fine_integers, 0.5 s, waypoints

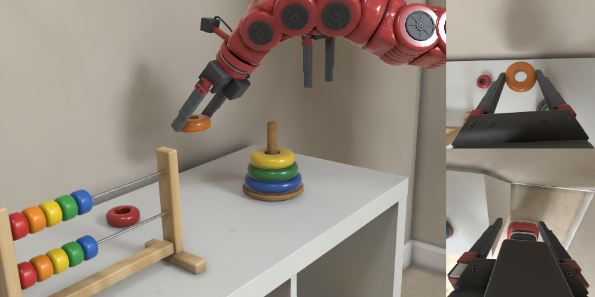R 634 87 148, 0 0 -100, 0 -100 0, 80. L 615 531 148, 67 6 -74, 8 -100 -1, 66. Camera -67 1191 384, 65 -70 -30, -74 -67 -4
63393,8658,14791,31380,22,-40,8000,61474,53136,14750,-28947,-1074,-11143,6624

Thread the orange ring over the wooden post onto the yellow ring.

63407,8669,14784,31395,22,-10,8000,53967,45887,17182,-30043,4826,-11584,5628
